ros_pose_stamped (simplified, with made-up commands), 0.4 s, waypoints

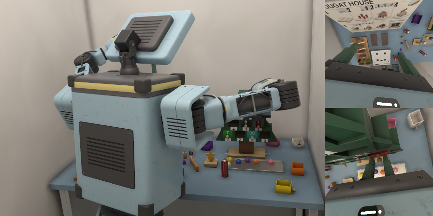R 600 -259 181, 50 16 -85, 31 -95 0, 22. L 480 296 415, 0 0 -100, 0 -100 0, 110. Base. Camera -937 -794 765, 78 55 -28, 55 -83 -8
right_pose: {position: {x: 0.6002, y: -0.2592, z: 0.1809}, orientation: {x: -0.950, y: -0.149, z: -0.272, w: 0.043}}
right_gripper: {position: 0.0224}
left_pose: {position: {x: 0.4797, y: 0.2964, z: 0.4153}, orientation: {x: 1.000, y: 0.001, z: 0.000, w: 0.000}}
left_gripper: {position: 0.1100}
base: {forward: 0.0000, left: 0.0000, turn_left: 0.000}

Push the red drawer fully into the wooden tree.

right_pose: {position: {x: 0.6057, y: -0.2580, z: 0.1813}, orientation: {x: -0.950, y: -0.149, z: -0.272, w: 0.043}}
left_pose: {position: {x: 0.4797, y: 0.2964, z: 0.4151}, orientation: {x: 1.000, y: 0.001, z: 0.000, w: 0.000}}
base: {forward: 0.0002, left: 0.0000, turn_left: 0.000}
